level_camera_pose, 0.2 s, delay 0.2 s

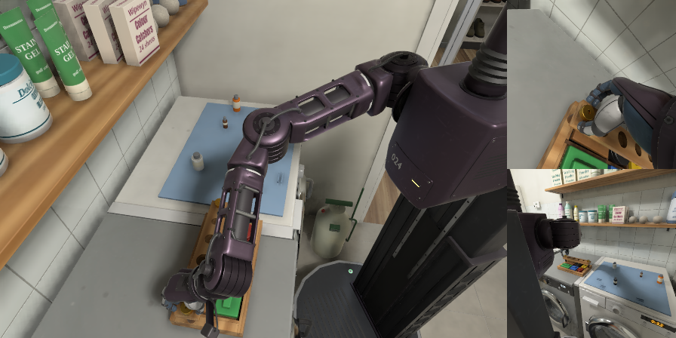R -140 646 234, 0 100 0, -97 0 25, 38, tips 13 14 104, 20 65 105, 5 64 105, -8 34 55, -18 33 50. Base. Camera 1603, 0 72 69, 100 1 0
R465661309500600500403500525038t500500500i500500500m500500500r500500500l500500500 B500500500

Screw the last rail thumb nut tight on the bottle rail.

R465662309500600501408500460032t501503501i500498500m500498501r500500501
